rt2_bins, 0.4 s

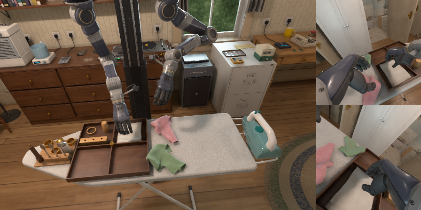R 443 -28 949, 9 13 -99, 99 13 10, 32, tips 15 23 125, 21 71 127, 4 70 126, -13 74 123, -29 75 110. L 366 119 1062, 9 -43 -90, -99 4 -12, 50, tips 15 -14 124, 21 -79 126, 4 -79 125, -13 -80 122, -28 -82 109. Base. Camera 1123 97 1649, -77 3 -64, 8 100 -5

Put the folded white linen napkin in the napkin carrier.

0 124 114 176 150 130 121 121 128 127 128 128 130 127 128 132 128 128 129 128 128 129 127 128 128 128 128 128 128 122 128 128 128 128 128 128 128 128 128 128 128 128 128 128 128 128 128 128
